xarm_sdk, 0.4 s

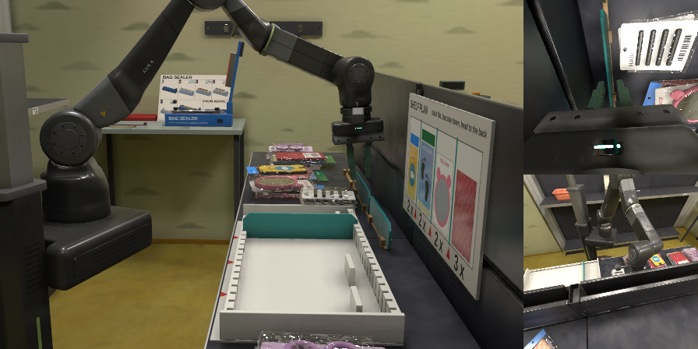R 353 -568 65, 4 -10 -99, -37 92 -11, 22. Base. Camera -909 -870 342, 90 39 -22, 40 -92 0
arm.set_servo_cartesian([352.6, -568.4, 64.9, -174.0, -0.1, -157.9])
arm.set_gripper_position(171)
base.move(0.0, 0.0, 0.0)

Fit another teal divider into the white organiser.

arm.set_servo_cartesian([352.2, -571.3, 47.8, -174.0, -0.1, -157.9])
